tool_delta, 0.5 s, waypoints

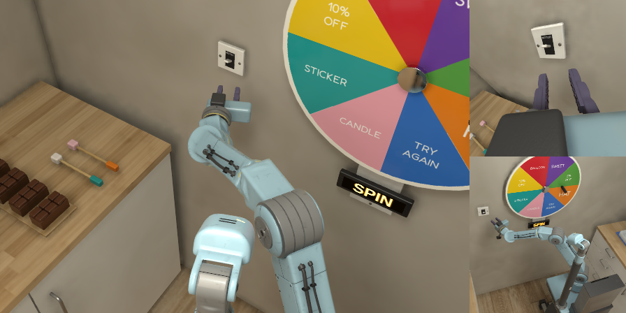R -8 809 977, 12 0 99, 99 0 -12, 30. Camera 2051, 2 73 68, 100 -3 0

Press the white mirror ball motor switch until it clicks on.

R500499473500499500541
